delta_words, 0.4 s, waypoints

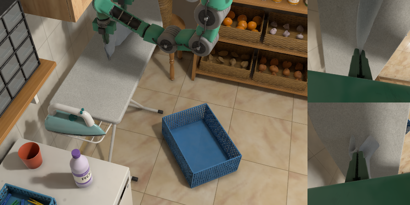R -171 1221 1728, 0 100 0, 95 0 -30, 2. L -251 1221 1471, 0 100 0, 95 0 -30, 2. Base. Camera 2218, 0 76 65, 100 0 0

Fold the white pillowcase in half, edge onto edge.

R up 2 tipaway 0 close 2 L right 1 up 2 near 1 tipaway 0 open 3 B500500500
